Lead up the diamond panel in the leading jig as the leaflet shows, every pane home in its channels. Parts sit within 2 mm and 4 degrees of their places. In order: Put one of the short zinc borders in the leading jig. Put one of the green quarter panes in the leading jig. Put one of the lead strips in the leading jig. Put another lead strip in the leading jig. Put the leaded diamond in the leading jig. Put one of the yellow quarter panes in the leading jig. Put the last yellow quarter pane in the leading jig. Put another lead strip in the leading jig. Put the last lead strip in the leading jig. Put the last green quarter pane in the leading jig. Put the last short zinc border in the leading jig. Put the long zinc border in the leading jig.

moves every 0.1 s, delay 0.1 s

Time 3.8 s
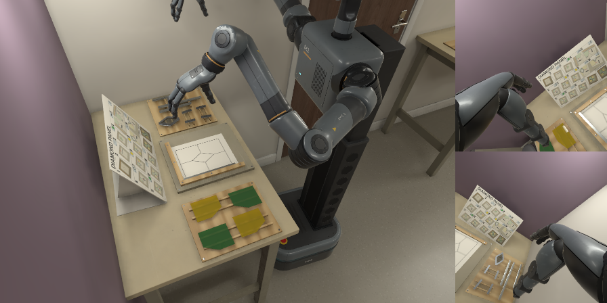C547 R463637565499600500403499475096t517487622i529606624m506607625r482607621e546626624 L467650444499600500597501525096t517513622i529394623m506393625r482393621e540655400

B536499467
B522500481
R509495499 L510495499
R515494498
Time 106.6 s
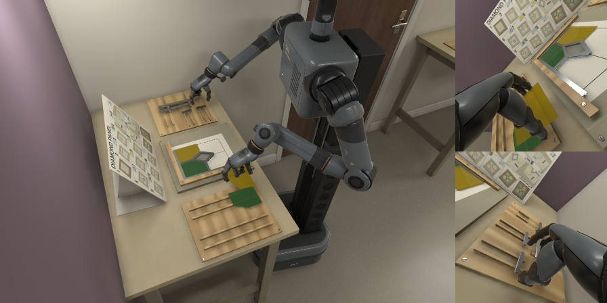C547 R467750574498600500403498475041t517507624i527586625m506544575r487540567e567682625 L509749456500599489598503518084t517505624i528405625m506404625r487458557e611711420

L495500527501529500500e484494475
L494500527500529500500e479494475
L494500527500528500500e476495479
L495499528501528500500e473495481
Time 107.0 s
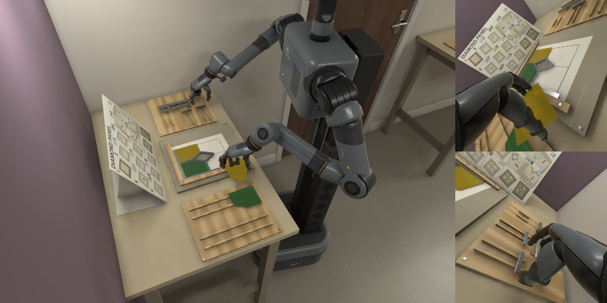C547 R467750574498600500403498475041t517507624i527586625m506544575r487540567e567682625 L508749469495599489597502476084t517505624i528405625m506404625r487458557e603709410

L495499529501528500500
L495499529501528500500
L494500528501529500500t501483503i499511501r500499499
L493500528501529500500
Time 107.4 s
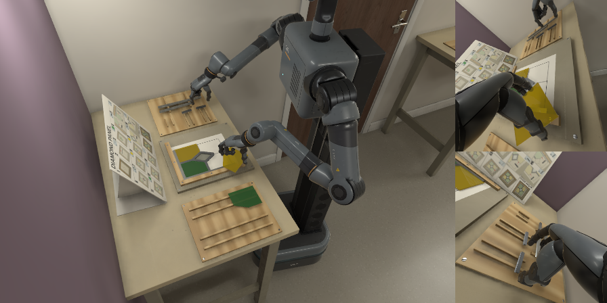C547 R467750574498600500403498475041t517507624i527586625m506544575r487540567e567682625 L507749482491599493579502438084t517505624i528405625m506405625r487458557e589707404

L493502527501528500500
L494506525501526499500
L495509521500522499500
L496512516500516500500
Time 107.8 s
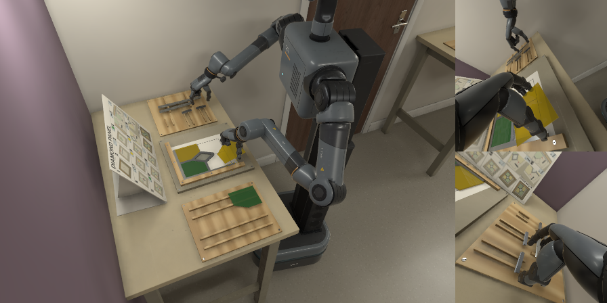C547 R467750574498600500403498475041t517507624i527586625m506544575r487540567e567682625 L505751493490599497548502412084t517506624i528406625m506405625r486457556e572705401

L497514510501510500500
L499514504
L500511501
L501508500500500500500
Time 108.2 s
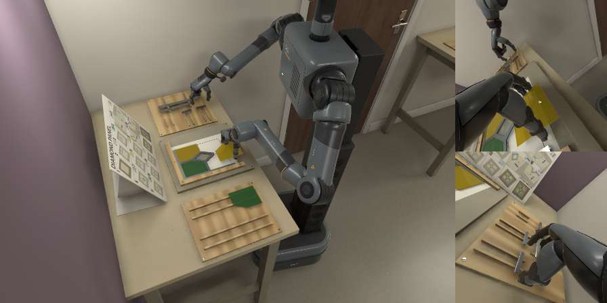C547 R467750575498600500403498475041t517507624i527586625m506544575r487540567e567682625 L504757496490599498536502407084t517506624i528406625m506405625r486457556e569705402

L500504500
hold
hold
hold
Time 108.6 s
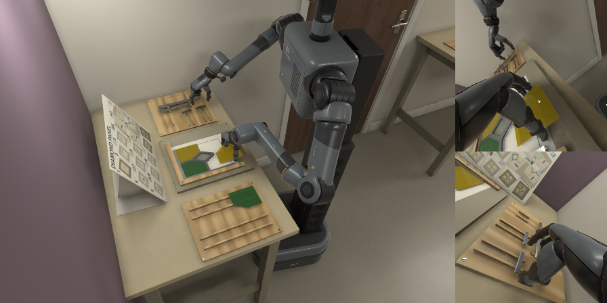C547 R467750574498600500403498475041t517507624i527586625m506544575r487540567e567682625 L504759496490599498536502407083t517506624i528407625m506406625r486457556e569705402

Lt500491502i500504500m500503500
Lt500507498i500496499m500496500
Lt500509498i501494500m500495500
Lt500509498m500495500
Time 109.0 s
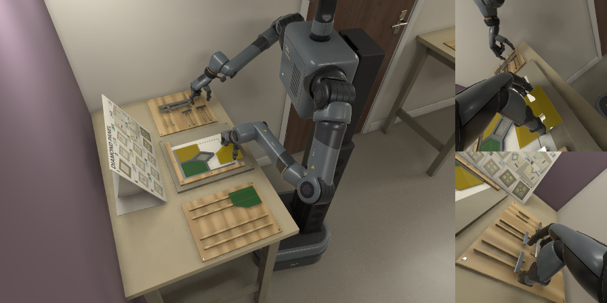C547 R467750575498600500403498475041t517507624i527586625m506544575r487540567e567682625 L504758497489599498536502407076t517500625i528409625m506407625r486457556e569705403

Lt500507498i500496500m500496500
Li500497500m500496500
hold
Lt500502500i501495500m500495500r500501503
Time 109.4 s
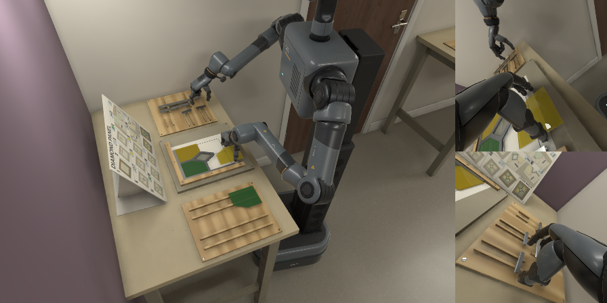C547 R467750574498600500403498475041t517507624i527586625m506544575r487540567e567682625 L504759496490599498536502407090t517508623i528403625m506402625r486457556e569705403

Li500496500m500495500r500502506
Li500496499r500503506
Lr500502506
Lr500501505
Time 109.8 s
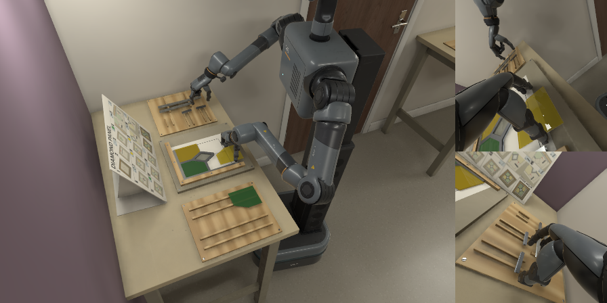C547 R467750574498600500403498475041t517507624i527586625m506544575r487540567e567682625 L504759496490599498536502407095t517510623i529399625m506397625r487459562e569705402

hold
L500499500501500500500
L499496499504498500500
L498493497509496500500
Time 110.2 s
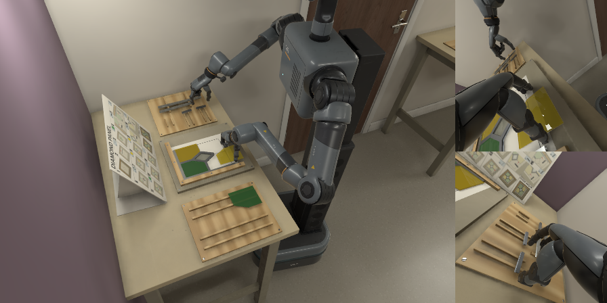C547 R467750575498600500403498475041t517507624i527586625m506544575r487540567e567682625 L504758497490599500537503407094t517510623i528401626m506397625r487460566e570705402

L497490495514494500500
L496488495516491499500
L493490499514487499500
L489494505510482499500
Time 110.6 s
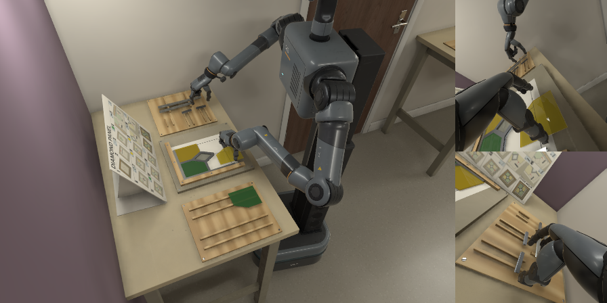C547 R467750574498600500403498475041t517507624i527586625m506544575r487540567e567682625 L502753496490598518547521414094t517510623i528401626m506397625r487460566e578704400

L486497510506477498500
L485499512504475497500
L484500512503474497500
L483500512503473498500
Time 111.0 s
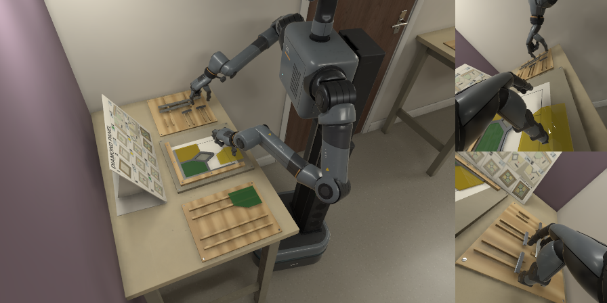C547 R467750575498600500403498475041t517507624i527586625m506544575r487540567e567682625 L496752500487596523573526437094t517510623i528401626m506397625r487460566e589716418

L483500512503472499500
L484500512503473499500
L484500513504473499500e510507555
L484500513504474499500e499503540
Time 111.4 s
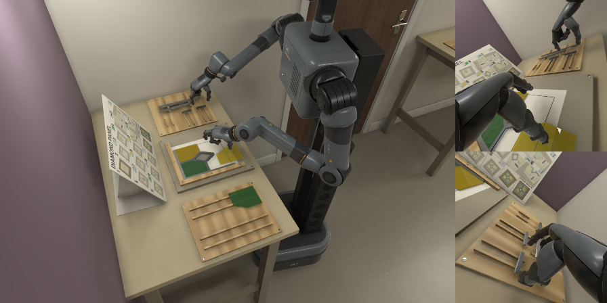C547 R467750574498600500403498475041t517507624i527586625m506544575r487540567e566682625 L489752505480595522592526472094t517510623i528401626m506397625r487460566e597722444

L486500511503478500500e494502528
L489500508502484501500e492502516
L493499505501491501500e492501506
L498499502501496500500e496500501
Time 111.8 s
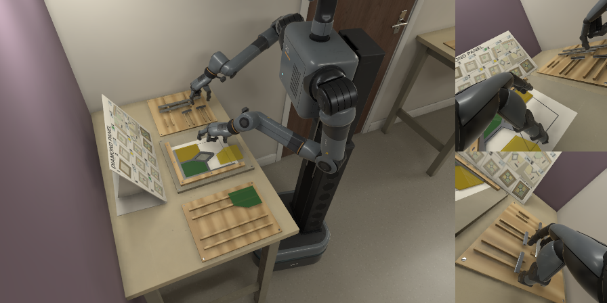C547 R467750575498600500403498475041t517507624i527586625m506544575r487540567e567682625 L483752509475595520597526500094t517510623i528401626m506397625r487460566e594723452

hold
hold
L500500500
L501501499
L503503496e500500491
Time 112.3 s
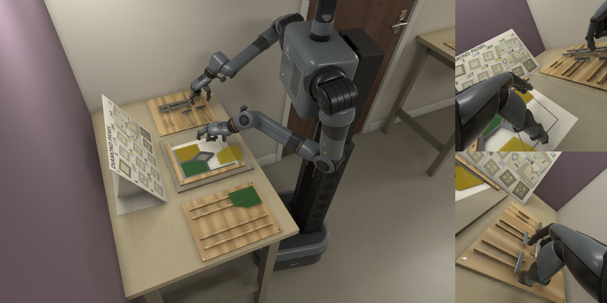C547 R467750575498600500403498475041t517507624i527586625m506544575r487540567e567682625 L483752509474595520597526502094t517510623i528401626m506397625r487460566e594723451

L504505493e501500487
L504508492
L504508490
L505505487
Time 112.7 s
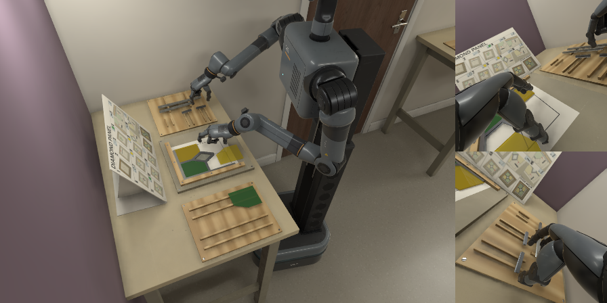C547 R467750574498600500403498475041t517507624i527586625m506544575r487540567e567682625 L484755506474595520597526502094t517510623i528401626m506397625r487460566e596723447

L504501487
L504500488
L503500490
L502500493
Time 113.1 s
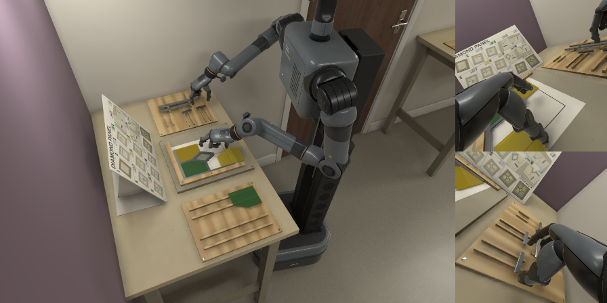C547 R467750575498600500403498475041t517507624i527586625m506544575r487540567e567682625 L486756501474595520597526502094t517510623i528401626m506397625r487460566e599722444

L501500497
hold
L501498500
L503493501t498501500
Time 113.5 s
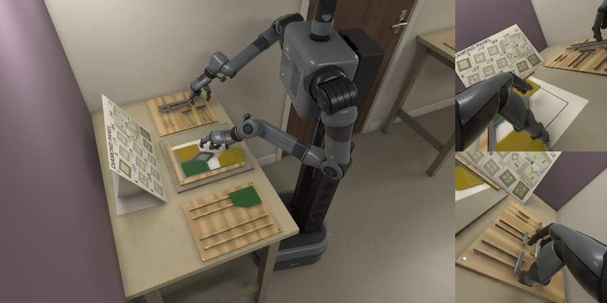C547 R467750575498600500403498475041t517507624i527586625m506544575r487540567e567682625 L486755500474595520597526503094t518509623i528401626m506397625r487460566e599722443

L511491499t497501500
L522493495t499500500
L531497490
L536499487t501500500e535486484
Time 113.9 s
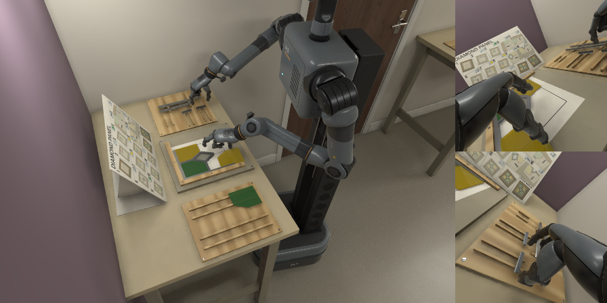C547 R467750575498600500403498475041t517507624i527586625m506544575r487540567e567682625 L493752499474595520597526502094t516510623i528401626m506397625r487460566e607719441

L534502488e532485485
L525505491
L512507493
L498508494
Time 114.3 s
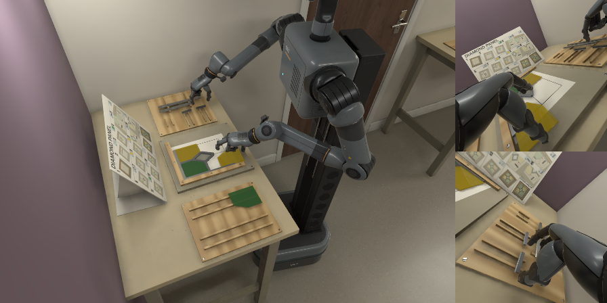C547 R467750574498600500403498475041t517507624i527586625m506544575r487540567e566682625 L505754494474594520597526502094t517509623i528401626m506397625r487460566e618714436

L489506494
L485503492
L484501491
L483500492
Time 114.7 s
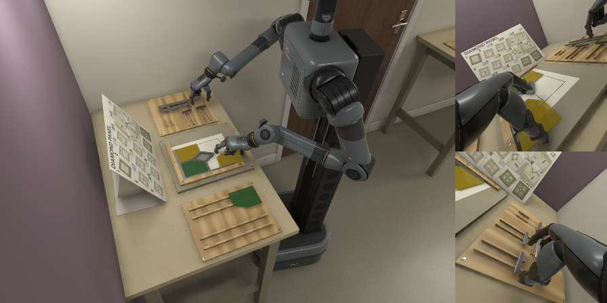C547 R467750575498600500403498475041t517507624i527586625m506544575r487540567e567682625 L500756491474595520597526502095t517510623i528401626m506397625r487460566e613716435

L484500492
L484500492
L486500493
L488500495
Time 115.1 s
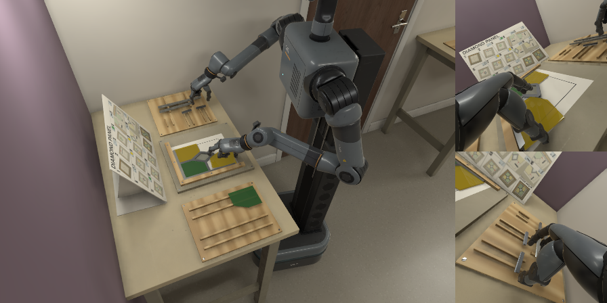C547 R467750575498600500403498475041t517507624i527586625m506544575r487540567e567682625 L494756488474595520597526502095t517510623i528401626m506397625r487460566e607718433

L491500496t499499500
L495499498
L498499499
hold
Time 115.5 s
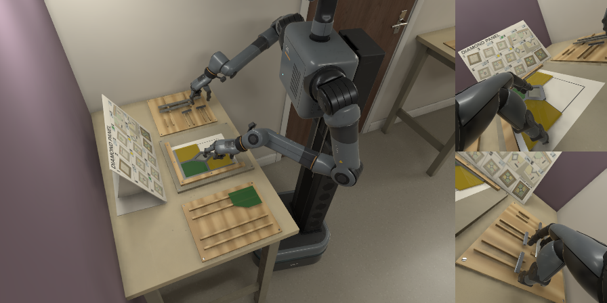C547 R467750575498600500403498475041t517507624i527586625m506544575r487540567e567682625 L490755487474595520597526502095t517510622i528401626m506397625r487460566e605718432

L501500501
L503499502t499498500
L505495503
L507487503
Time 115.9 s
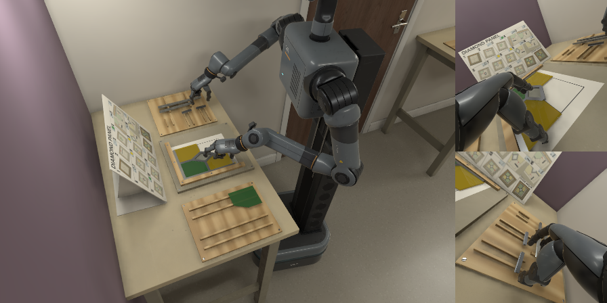C547 R467750574498600500403498475041t517507624i527586625m506544575r487540567e567682625 L491755487474595520597526502093t516509623i528401626m506397625r487460566e606718433

L506483503t500501501
L504483502e499499496
L502488501
hold
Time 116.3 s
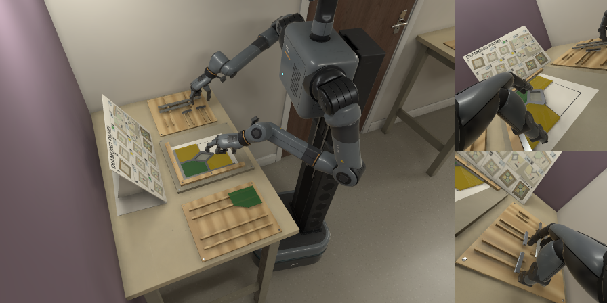C547 R467750575498600500403498475041t517507624i527586625m506544575r487540567e567682625 L493748488474594520597526502094t516509623i528401626m506397625r487460566e606718432

L500499500
hold
hold
L503500495499503500500
L505500489498507499500
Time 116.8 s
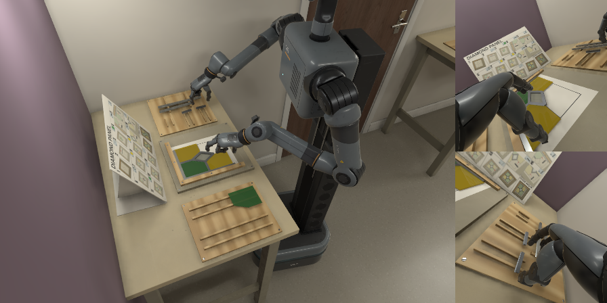C547 R467750575498600500403498475041t517507624i527586625m506544575r487540567e567682625 L493748488474595520597526502094t516509623i528401626m506397625r487460566e606717430

L509501479496513497500
L513502470495518497500
L515501463494523497500
L517499459492526496500
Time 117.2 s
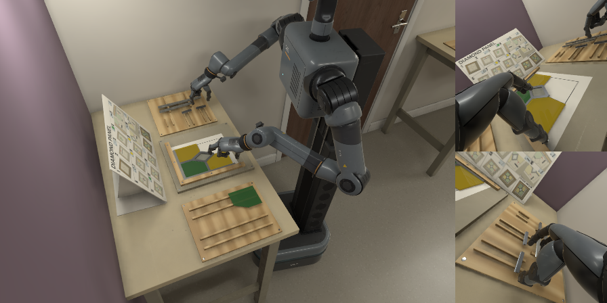C547 R467750575498600500403498475041t517507624i527586625m506544575r487540567e567682625 L498748478482597519595522479094t516509623i528401626m506397625r487460566e604707408

L519499458491527497500
R500501500 L521501458491528498500
R500505500 L521502458491528499500
R499511500 L520502459491528499500
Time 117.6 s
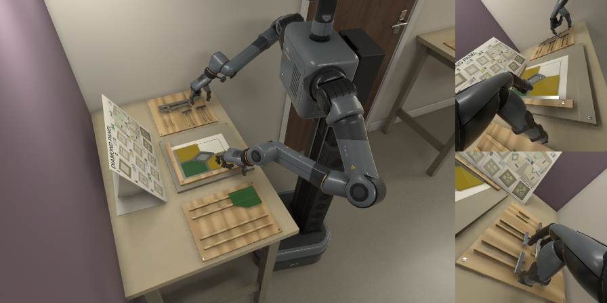C547 R467750574498600500403498475041t517507624i527586625m506544575r487540567e567682625 L507749460491599511579514440094t516509623i528401626m506397625r487460566e596675382

R499516500 L519503460491527500500
R500518500 L517504461492525501500
R500514500 L515505466493521502500
R500509501 L513505472495516502500
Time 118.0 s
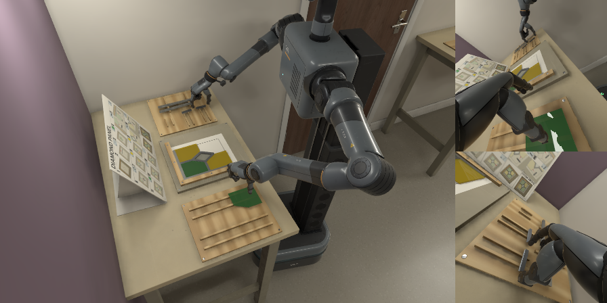C547 R467757574499600500403499475041t517507624i527586625m506544575r487540567e567686623 L515750442491600501550506414094t516509623i528401626m506397625r487460566e585647377

R500504500 L510505482497511501500
L506504489498507500500
L503502495499504499500
hold
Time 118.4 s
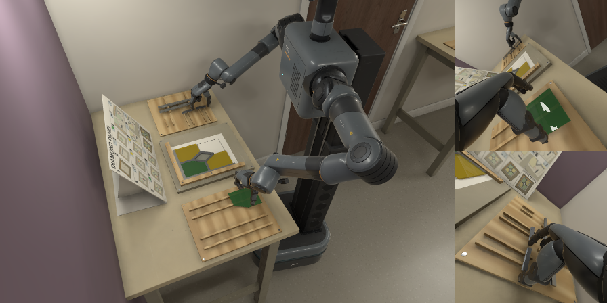C547 R467759574498600500403498475041t517507624i527586625m506544575r487540567e566687622 L519752435489599499537503407094t516509623i528401626m506397625r487460566e584642377

L500500500
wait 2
Rt500502500i500498500
Rt500504500i500496500
hold
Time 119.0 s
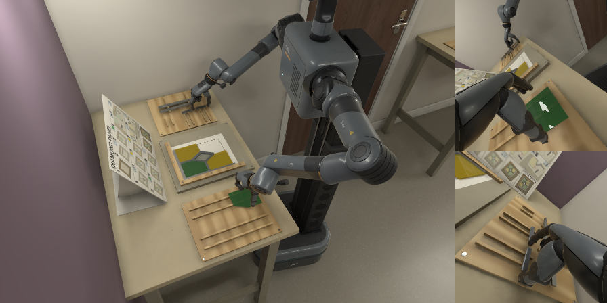C547 R467759574498600500403498475039t517508624i527585625m506544575r487540567e566687622 L519752435490599499536502407094t516509623i528400626m506397625r487460566e584642377

Rt500503500i500496500
Rt500502500i500495500
Rt500502500i500495500
Rt500502500i500495500
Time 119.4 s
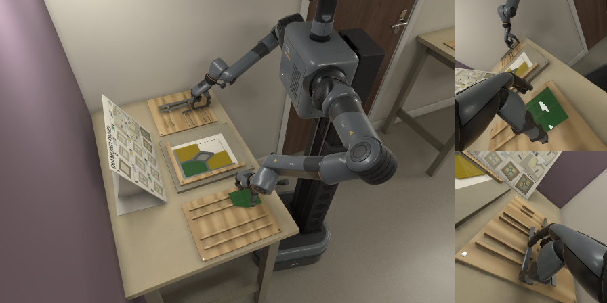C547 R467759574498600500403498475033t517512624i526579625m506544575r487540567e567687622 L519752435490599499536502407094t516509623i528400626m506397625r487460566e584642377

Rt500503500i500495500
Rt500501500i500498500
Rt500505500i499495499m500500498r500500498
Rt500506500i499494499m500500497r500500497
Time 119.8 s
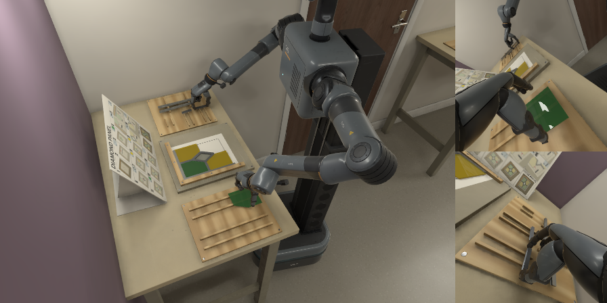C547 R467759574498600500403498475032t517512624i526577625m506544575r487540567e567687622 L519752435490599499536502407095t516509623i528400625m506397625r487460566e584642377

Rt500508499i499493499
Rt501508499m500500497r500500497
Ri499493499m500500497r500500497
R500498500m500500497
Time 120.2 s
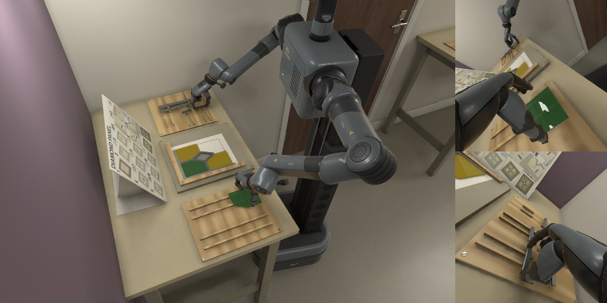C547 R467759574498600500403498475030t516513624i526576625m506544571r487541563e567687622 L519752435490599499536502407095t516509623i528400625m506397625r487460566e584642377

R500494499m500500497r500500497
R500489497500498500500
R501483489500492500500m500500497r500501497
R501479480500486500500
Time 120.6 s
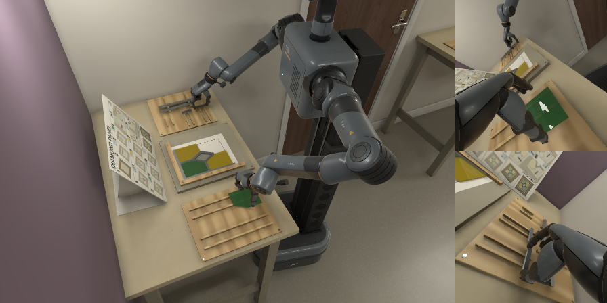C547 R467756573498600500404498473030t516513623i526576625m506544568r487541560e565684624 L519752435490599499536502407095t516509623i528400625m506397625r487460566e584642377

R501480470500480500500
R501485462500475500500
R502492458500471499500
R502497457499470499500
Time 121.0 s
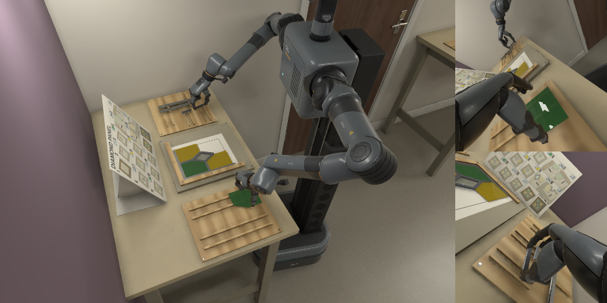C547 R467748559498600500418499443030t516513623i526576625m506544566r487542558e553675627 L519752435490599499536502407095t516509623i528400625m506397625r487460566e584642377

R501499458499471500500
R502499458499471500500
R503499457499470500500
R503499456500470500500
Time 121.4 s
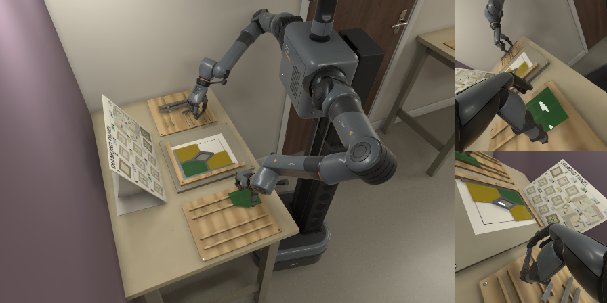C547 R468748541499600499449498414030t516513623i526576625m506544566r487542558e537675623 L519752435490599499536502407095t516509623i528400625m506397625r487460566e584642377

R502500455500471499500
R501500455500471499500
R500501458499472500500
R501504462499474500500
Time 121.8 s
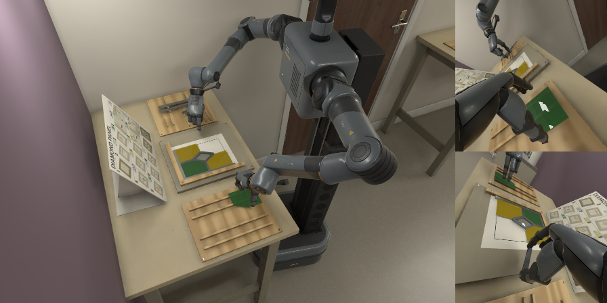C547 R468748523500600499490499400030t516513623i526576625m506544566r487542558e522681612 L519752435490599499536502407095t516509623i529399625m506397625r487460566e584642377

R501509468500478500500
R501514473500482500500
R500516482500488500500
R500515490500493500500t502507500r500501500
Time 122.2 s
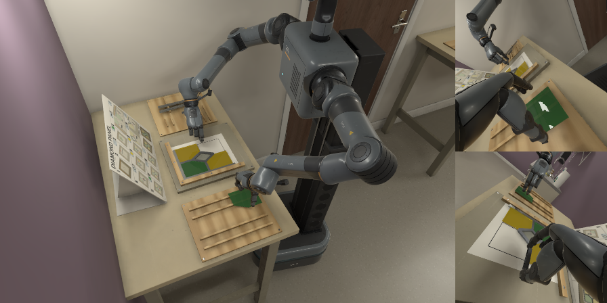C547 R468753509500600498521498402030t516513623i526576625m506544566r487542558e513687600 L519752435490599499536502407095t516509623i529399625m506397625r487460566e584642377

R500511496
R501508500
R501504501
hold
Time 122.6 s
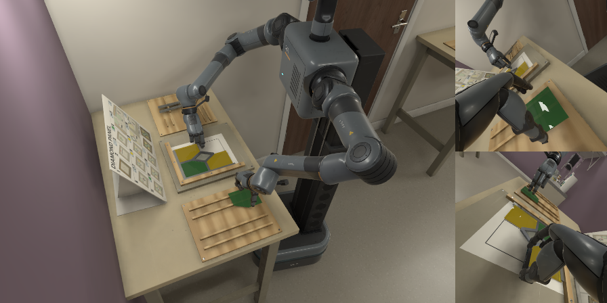C547 R468757508500600499525499403030t517513624i526576625m506544566r487542558e512689598 L519752435490599499536502407095t516509623i529399625m506397625r487460566e584642377

hold
Rt501504500i500496500
Rt499500500i500499500
Rt500499500i500501500
R500501501t500498500i500502500
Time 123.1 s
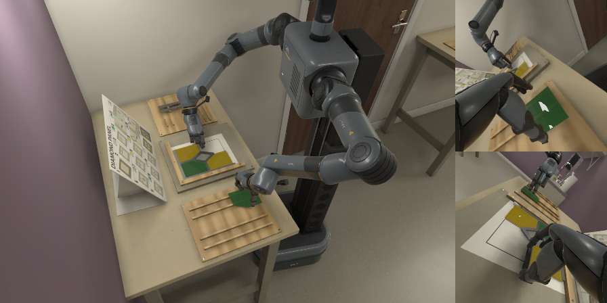C547 R468757508500600499525499403031t517512624i526577625m506544566r487542558e512689598 L519752435490599499536503407095t516509623i529399625m506397625r487460566e584642377

Rt500498500i500502500
R500500500t500497500i500503500
Rt500497500i500505500m500500503r500499503
Rt500499500m500500506r500499505
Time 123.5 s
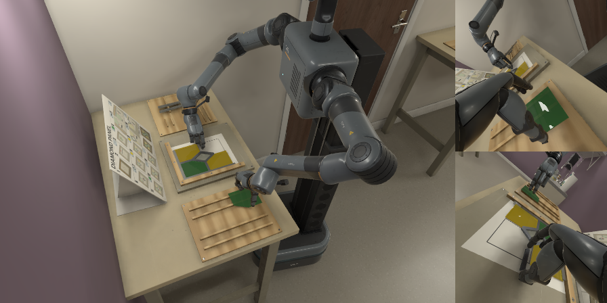C547 R468758508500600499525499403035t517510624i526579625m506544566r487542558e512689598 L519752435490599499536502407095t516509623i529399625m506397625r487460566e584642377

Rm500500507r500498506
Rm500500506r500499505
R500500500499500500500
R500500500498500500500m500500502r500500502
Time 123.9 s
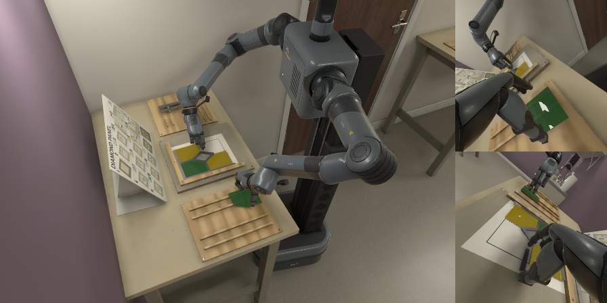C547 R468758508500600499525499403038t517509624i527583625m506544573r487540565e513689598 L519752435490599499536502407095t516509623i529399625m506397625r487460566e584642377

R500499502494500498500
R500498504488500496500
R500497503485500496500
R501497500486500496500
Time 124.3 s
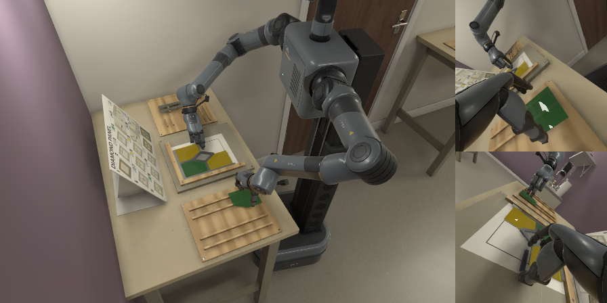C547 R468757509504599486525486404038t517509624i527583625m506544575r487540566e516691600 L519752435490599499536503407095t516509623i529399625m506397625r487460566e584642377

R503499495490500497500
R504501490
R505502489t500501500
R504502491
